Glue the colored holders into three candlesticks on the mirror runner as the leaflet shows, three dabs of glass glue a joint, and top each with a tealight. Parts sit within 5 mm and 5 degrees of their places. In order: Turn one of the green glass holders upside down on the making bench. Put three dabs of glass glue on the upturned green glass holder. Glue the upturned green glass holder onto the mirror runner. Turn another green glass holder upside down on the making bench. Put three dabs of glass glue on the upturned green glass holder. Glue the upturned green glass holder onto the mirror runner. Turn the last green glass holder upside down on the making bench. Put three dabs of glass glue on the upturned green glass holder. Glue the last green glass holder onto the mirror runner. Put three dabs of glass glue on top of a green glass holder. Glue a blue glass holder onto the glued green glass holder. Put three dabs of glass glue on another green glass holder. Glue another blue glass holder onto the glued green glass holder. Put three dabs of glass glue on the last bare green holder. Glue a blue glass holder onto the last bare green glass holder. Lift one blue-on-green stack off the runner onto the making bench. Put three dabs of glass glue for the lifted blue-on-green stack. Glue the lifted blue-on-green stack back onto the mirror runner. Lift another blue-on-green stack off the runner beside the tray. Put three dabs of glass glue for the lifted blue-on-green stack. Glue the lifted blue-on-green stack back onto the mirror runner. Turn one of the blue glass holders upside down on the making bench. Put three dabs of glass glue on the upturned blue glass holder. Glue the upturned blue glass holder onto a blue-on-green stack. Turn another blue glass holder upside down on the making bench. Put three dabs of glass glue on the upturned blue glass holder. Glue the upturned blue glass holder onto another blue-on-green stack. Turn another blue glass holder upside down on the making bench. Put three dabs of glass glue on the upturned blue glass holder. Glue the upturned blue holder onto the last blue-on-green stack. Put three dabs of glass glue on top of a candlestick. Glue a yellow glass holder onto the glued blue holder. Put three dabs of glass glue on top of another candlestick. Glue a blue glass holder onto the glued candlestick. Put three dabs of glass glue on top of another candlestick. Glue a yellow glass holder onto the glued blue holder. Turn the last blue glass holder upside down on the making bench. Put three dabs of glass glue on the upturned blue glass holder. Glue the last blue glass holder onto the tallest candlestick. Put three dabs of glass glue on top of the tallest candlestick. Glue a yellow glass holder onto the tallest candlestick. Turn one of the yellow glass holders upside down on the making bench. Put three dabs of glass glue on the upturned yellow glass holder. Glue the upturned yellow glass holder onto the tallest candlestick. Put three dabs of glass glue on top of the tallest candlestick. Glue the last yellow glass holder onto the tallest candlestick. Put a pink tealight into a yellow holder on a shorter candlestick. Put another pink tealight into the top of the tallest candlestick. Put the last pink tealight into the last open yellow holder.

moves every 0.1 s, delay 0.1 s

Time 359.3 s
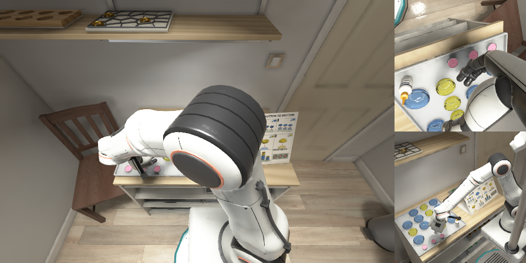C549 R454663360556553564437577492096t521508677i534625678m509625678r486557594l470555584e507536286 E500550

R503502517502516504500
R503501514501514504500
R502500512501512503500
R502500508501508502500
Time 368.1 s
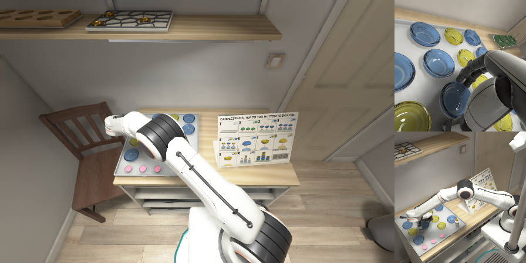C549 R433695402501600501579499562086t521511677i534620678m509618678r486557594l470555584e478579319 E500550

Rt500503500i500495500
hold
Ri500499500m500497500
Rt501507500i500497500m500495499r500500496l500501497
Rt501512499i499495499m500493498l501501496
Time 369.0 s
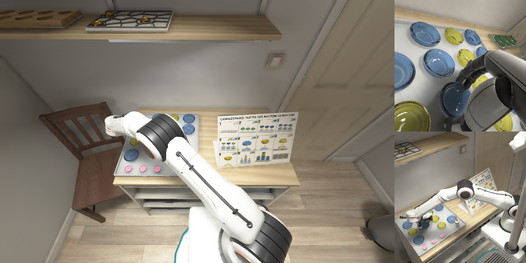C549 R433695402501600501579499562079t521514677i533616678m509615678r486557588l470557579e478579319 E500550

R501497499r500501496l500501497
R501495499
R501492499r499501496l500501497
R501489499
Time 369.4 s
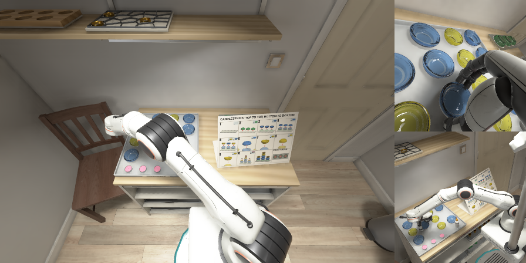C549 R433694402501600501579499562079t521514677i533616678m509615678r486558583l470558575e478579319 E500550

R501484499r499501497l500501498
R502480499
R506479502r500502499
R513482505
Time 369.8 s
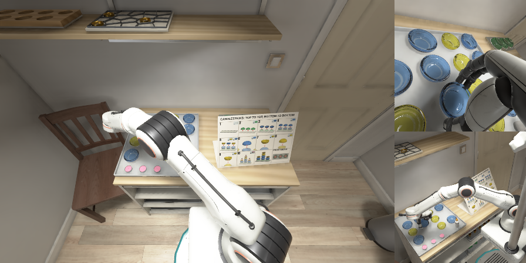C549 R433688402500600501579499562079t521514677i533615678m509615678r485559580l469559573e480575318 E500550

R523486509500501500500
R532490513
R537492517500501500500
R539493520
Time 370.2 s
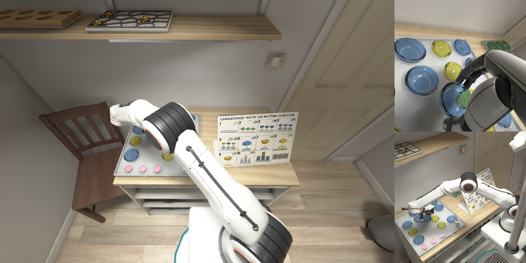C549 R444683407500600501579499561079t521514677i533615678m509615678r486560580l469559573e485569319 E500550

R541493520500501499500
R543493520
R541494519500501500500
R540493518501502500500
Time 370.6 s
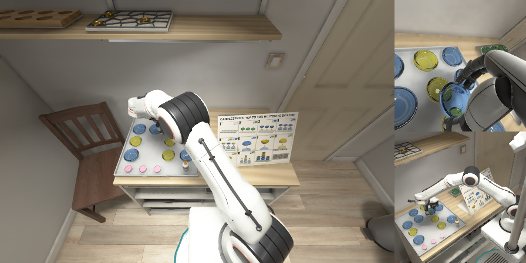C549 R461681416501600501580499560079t521514677i533615678m509615678r486560580l469559573e493564322 E500550

R540493518
R540493518
R540493517500501499500
R540494517
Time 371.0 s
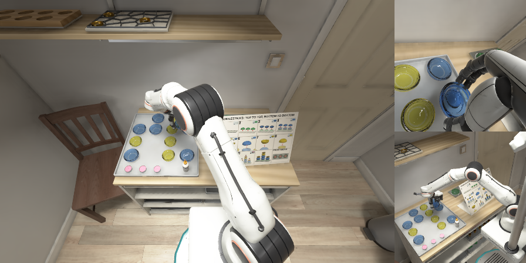C549 R479678424500600501581499559079t521514677i533615678m509615678r486560580l469559573e501561325 E500550

R541494517501502500500
R542495516
R542496514
R542496513500501499500
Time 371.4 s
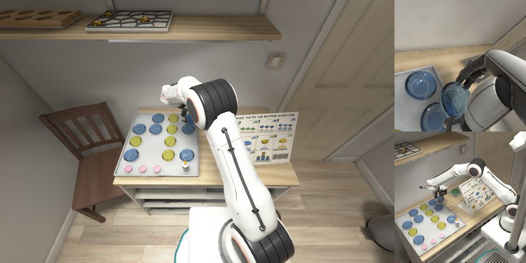C549 R496677432500600501582499558079t521514677i533615678m509615678r486560580l469559573e509559328 E500550

R543495514
R543494514501501500500
R543495514501502500500
R543496514
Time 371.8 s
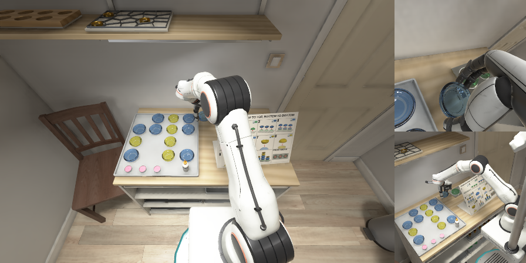C549 R515675438500600500582500557079t521514677i533615678m509615678r486560580l469559573e517558331 E500550

R542497513
R543497512501501499500
R543496511
R542497509501501500500
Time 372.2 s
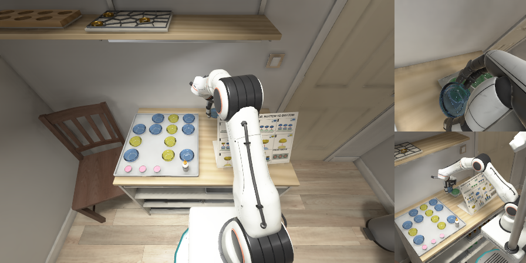C549 R534675444501600500583499555079t521514677i533615678m509615678r486560580l469559573e525559334 E500550

R543498507501502500500
R543500506
R542501504
R543501502500501499500
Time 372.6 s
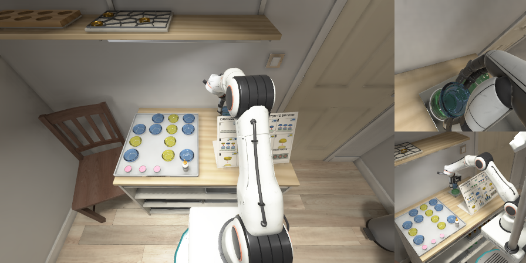C549 R552675448500600501584499554079t521514677i533615678m509615678r486560580l469559573e533559335 E500550

R544500501
R544498501501501500500
R546498501
R546499502501502499500
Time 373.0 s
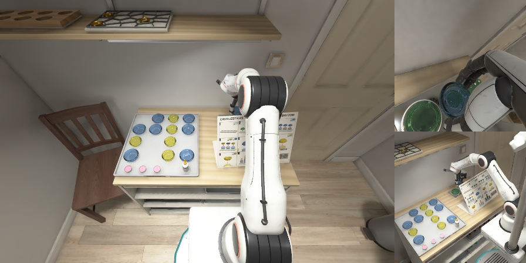C549 R571675449500600500585500553079t521514677i533615678m509615678r486560580l469559573e541560337 E500550

R545500502
R545500502
R545501501501501500500
R543502500
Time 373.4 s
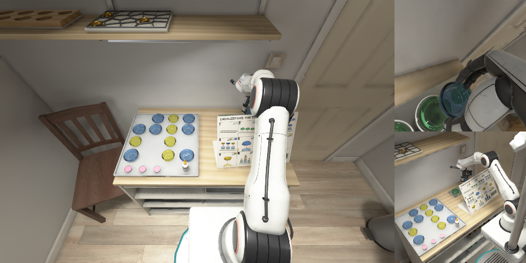C549 R591676450501600500586499552079t521514677i533615678m509615678r486560580l469559573e549563338 E500550

R539503499
R536503499501501499500
R526505498
R516508499500501499500
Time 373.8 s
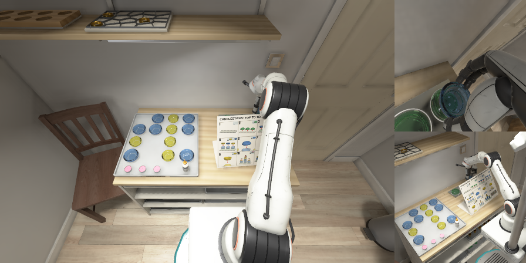C549 R608678450500600501586499551079t521514677i533615678m509615678r486560580l469559573e557567339 E500550

R506509499
R501508499
R499506499
R499503499
